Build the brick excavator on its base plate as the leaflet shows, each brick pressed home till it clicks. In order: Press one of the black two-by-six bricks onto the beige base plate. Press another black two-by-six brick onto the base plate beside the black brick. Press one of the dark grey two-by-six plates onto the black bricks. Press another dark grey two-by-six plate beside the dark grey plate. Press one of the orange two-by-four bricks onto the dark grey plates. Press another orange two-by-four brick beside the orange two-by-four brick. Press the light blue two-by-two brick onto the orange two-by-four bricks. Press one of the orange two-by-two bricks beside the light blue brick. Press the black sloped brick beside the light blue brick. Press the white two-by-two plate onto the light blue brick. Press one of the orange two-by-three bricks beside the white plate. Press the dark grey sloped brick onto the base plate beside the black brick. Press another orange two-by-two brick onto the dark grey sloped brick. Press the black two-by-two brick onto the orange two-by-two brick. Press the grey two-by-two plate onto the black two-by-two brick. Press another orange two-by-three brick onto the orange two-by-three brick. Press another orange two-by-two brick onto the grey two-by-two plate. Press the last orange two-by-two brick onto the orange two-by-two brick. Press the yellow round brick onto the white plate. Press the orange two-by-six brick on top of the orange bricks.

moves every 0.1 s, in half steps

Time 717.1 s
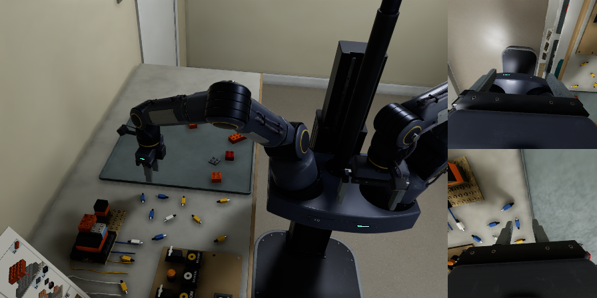C540 R456707465500600500525500597041e511610422 L593662398500600500401500513110e662586430

R583506569500516500500
R585506570500516500500e508474528
R587506574500516500500
R585506573500516500500
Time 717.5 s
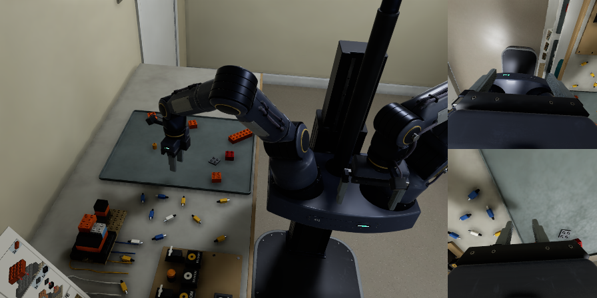C540 R472708477500600500535500594041e513604429 L593662398500600500401500513110e662586430

R586508569500514497500e498482540
R586512566501514498500
R578518562500516500500
R572522557500516500500
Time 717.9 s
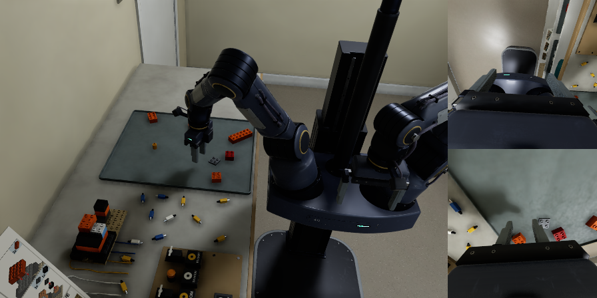C540 R489711491500600500545500589041e512600440 L593662398500600500401500513110e662586430

R559520548501512498500
R546516535501510498500e484500538
R532510524
R520506517500502500500
